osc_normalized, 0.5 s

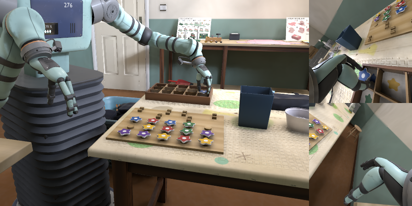R 419 -196 171, 0 0 -100, 100 0 0, 81, tips 13 -10 103, 18 89 104, 3 89 105. L 421 487 55, 0 -1 -100, -97 25 0, 22, tips 13 -15 105, 13 -62 106, 5 -38 53. Base. Camera 936 -476 364, -61 73 -32, 77 64 0

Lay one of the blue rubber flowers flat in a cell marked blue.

[0.000, 0.000, 0.000, 0.000, 0.000, 0.000, -1.00, 0.000, 0.000, 0.000, 0.000, 0.000, 0.000, 0.000, 0.000, 0.000, -0.003, -0.021, -0.029, -0.017, 0.000, -0.018, 0.81, 0.000, 0.000, 0.000, 0.000, 0.000, 0.000, 0.000, 0.000, 0.000, 0.000, 0.000, 0.000]
